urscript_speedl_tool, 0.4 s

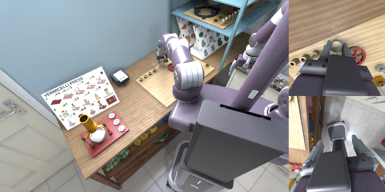R 476 684 625, 0 100 0, 91 0 -42, 94. L 47 885 1042, -4 95 29, 99 0 13, 39. Base. Camera 948, -9 79 60, 99 12 0

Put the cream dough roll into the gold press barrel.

speedl(in_tool([0.000, 0.000, 0.000, 0.00, 0.00, 0.00]), a=5) # right
rq_move(0) # right
speedl(in_tool([0.011, -0.039, -0.170, 0.02, 0.01, -0.06]), a=5) # left
rq_move(178) # left
set_base([0.000, 0.000, 0.000])
